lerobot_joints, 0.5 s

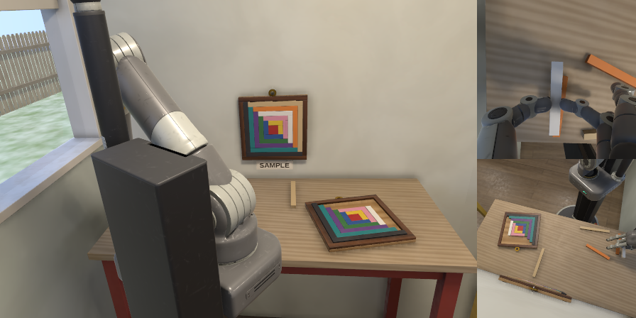R joints -98 38 -19 109 -4 38 119, 173 520 907, 16 2 -99, 63 -78 8, 12, tips 0 -20 158, 30 105 171, 0 15 160, -30 107 170. Torso joints 805. Base. Camera -383 -481 1573, 66 63 -40, 67 -74 -6
{"j1.pos": -97.9, "j2.pos": 37.6, "j3.pos": -19.2, "j4.pos": 109.0, "j5.pos": -4.4, "j6.pos": 37.7, "j7.pos": 119.4, "grip.pos": 8, "thumb_x.pos": 0.0, "thumb_y.pos": -20.1, "thumb_z.pos": 158.0, "index_x.pos": 30.3, "index_y.pos": 105.4, "index_z.pos": 171.2, "middle_x.pos": 0.0, "middle_y.pos": 15.3, "middle_z.pos": 159.7, "ring_x.pos": -30.3, "ring_y.pos": 107.1, "ring_z.pos": 170.1, "t1.pos": 805.0, "forward.pos": 0.0, "left.pos": 0.0, "turn_left.pos": 0.0}

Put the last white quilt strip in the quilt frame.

{"j1.pos": -79.2, "j2.pos": 28.9, "j3.pos": -13.0, "j4.pos": 123.1, "j5.pos": -6.2, "j6.pos": 25.6, "j7.pos": 94.5, "grip.pos": 0, "thumb_x.pos": 0.0, "thumb_y.pos": -17.2, "thumb_z.pos": 156.7, "index_x.pos": 30.3, "index_y.pos": 105.1, "index_z.pos": 171.3, "middle_x.pos": 0.0, "middle_y.pos": 11.3, "middle_z.pos": 158.7, "ring_x.pos": -30.3, "ring_y.pos": 105.1, "ring_z.pos": 171.1, "t1.pos": 805.0, "forward.pos": 0.3, "left.pos": 0.0, "turn_left.pos": 0.0}
